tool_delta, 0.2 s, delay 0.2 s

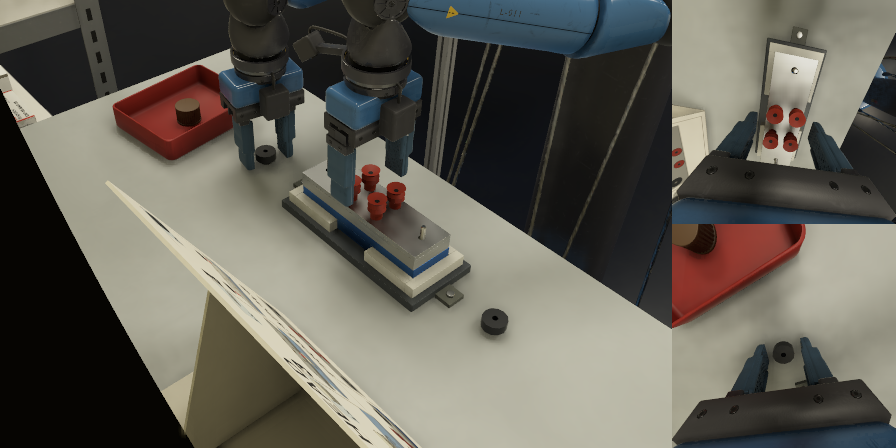R -88 592 800, 0 100 0, 86 0 50, 46. L 43 517 653, 0 100 0, 76 0 65, 72. Base. Camera 608, 1 67 74, 100 -1 0

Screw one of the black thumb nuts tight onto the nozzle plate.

R500500500 L471501476500500500503 B500500500
